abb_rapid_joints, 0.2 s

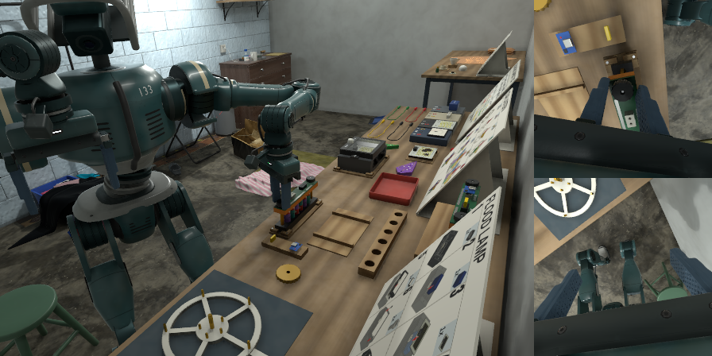R joints -36 142 57 112 -50 81 -122, 379 -161 1082, 0 0 -100, 0 -100 0, 110. L joints 72 67 -73 126 -96 94 142, 360 264 895, 0 0 -100, -99 10 0, 34. Torso joints 347. Base. Camera 969 -195 1328, -74 51 -44, 59 80 -6
T_ROB_R: MoveAbsJ [-35.8,142.1,56.6,111.6,-50.4,81.5,-122.0], vmax, fine, tool0;
T_ROB_R: g_MoveTo 110.0;
T_ROB_L: MoveAbsJ [71.8,67.0,-73.3,126.1,-95.8,94.0,142.0], vmax, fine, tool0;
T_ROB_L: g_MoveTo 33.6;
Set_torso [346.8];
Set_base [0.0,0.0,0.0];

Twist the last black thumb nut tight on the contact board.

T_ROB_R: MoveAbsJ [-35.8,142.1,56.6,111.5,-50.4,81.5,-122.1], vmax, fine, tool0;
T_ROB_L: MoveAbsJ [71.4,66.8,-72.8,126.1,-95.9,94.3,165.8], vmax, fine, tool0;
T_ROB_L: g_MoveTo 0.0;
Set_base [-0.1,0.1,0.0];
